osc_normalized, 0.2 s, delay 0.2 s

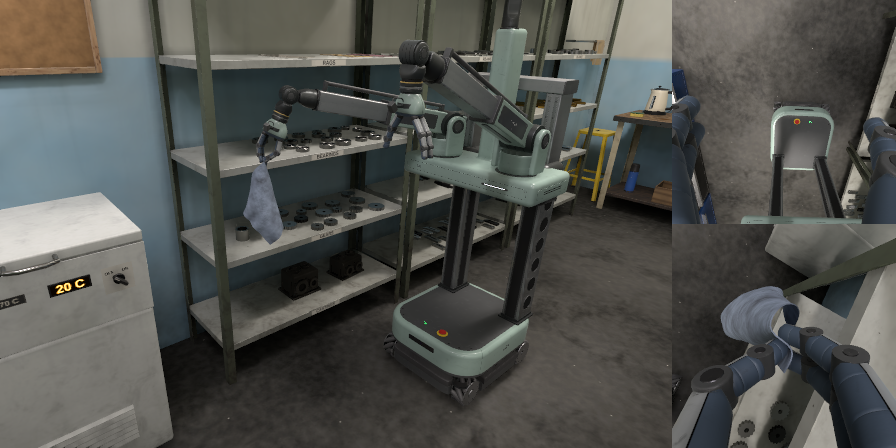R 777 -422 1023, 37 -13 -92, 45 -84 30, 0, tips 0 -5 146, 12 4 148, -12 4 147. L 684 170 1163, 0 0 -100, 0 -100 0, 126, tips 0 75 145, 12 -74 147, -12 -74 147. Camera 1621 976 1442, -60 -70 -38, -77 64 2

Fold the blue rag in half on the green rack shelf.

[-0.001, 0.001, 0.003, 0.015, 0.000, -0.009, 1.00, 0.000, 0.000, 0.000, 0.000, 0.000, 0.000, 0.000, 0.000, 0.000, 0.000, 0.000, 0.000, 0.000, 0.000, 0.000, -1.00, 0.000, 0.000, 0.000, 0.000, 0.000, 0.000, 0.000, 0.000, 0.000]
